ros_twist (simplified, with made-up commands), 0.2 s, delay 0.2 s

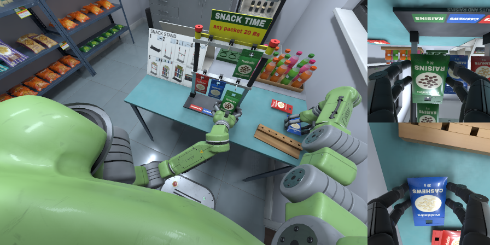R 663 -427 16, 0 0 -100, 0 100 0, 70, tips 19 -45 146, 18 41 147, -18 42 147, -18 -44 147. L 533 -24 146, 94 -3 -34, 3 100 0, 70, tips 18 45 147, 18 -41 146, -18 -42 146, -18 44 147. Base. Camera 96 26 644, 47 21 -86, 40 -92 0

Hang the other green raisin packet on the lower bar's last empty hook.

right_twist: {linear: {x: 0.000, y: 0.000, z: 0.000}, angular: {x: 0.00, y: 0.00, z: 0.00}}
right_gripper: {position: 0.055}
right_thumb: {thumb_x: 0.000, thumb_y: 0.000, thumb_z: 0.000}
right_index: {index_x: 0.000, index_y: 0.000, index_z: 0.000}
right_middle: {middle_x: 0.000, middle_y: 0.000, middle_z: 0.000}
right_ring: {ring_x: 0.000, ring_y: 0.000, ring_z: 0.000}
left_twist: {linear: {x: 0.019, y: 0.001, z: 0.012}, angular: {x: 0.01, y: 0.00, z: 0.02}}
left_gripper: {position: 0.055}
left_thumb: {thumb_x: 0.000, thumb_y: 0.000, thumb_z: 0.000}
left_index: {index_x: 0.000, index_y: 0.000, index_z: 0.000}
left_middle: {middle_x: 0.000, middle_y: 0.000, middle_z: 0.000}
left_ring: {ring_x: 0.000, ring_y: 0.000, ring_z: 0.000}
cmd_vel: {linear: {x: 0.000, y: 0.000}, angular: {z: 0.00}}
